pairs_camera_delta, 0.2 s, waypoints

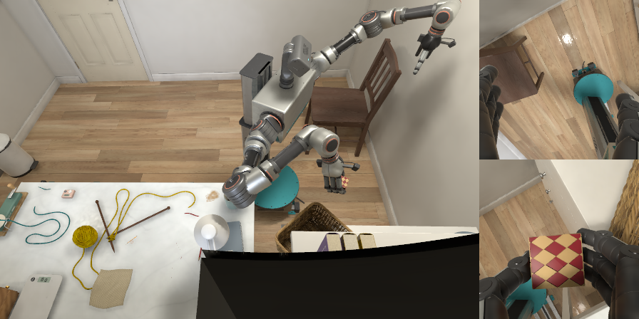R 390 95 1073, 43 67 60, -46 74 -50, 42, tips 0 -32 145, 23 28 147, 0 28 147, -23 28 147. L 876 -473 1338, 6 59 81, -53 70 -47, 126, tips 0 76 145, 23 -74 147, 0 -74 147, -23 -74 147. Base. Camera 1335, -6 -59 -81

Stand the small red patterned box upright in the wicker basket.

R: position x=-44 y=+22 z=-24 rotation rx=+0.0 ry=+2.3 rz=+3.9 grip=-15 thumb thumb_x=+0 thumb_y=+16 thumb_z=-4 index index_x=+0 index_y=-10 index_z=-2 middle middle_x=+0 middle_y=-10 middle_z=-2 ring ring_x=+0 ring_y=-10 ring_z=-2 | L: position x=+0 y=+0 z=+0
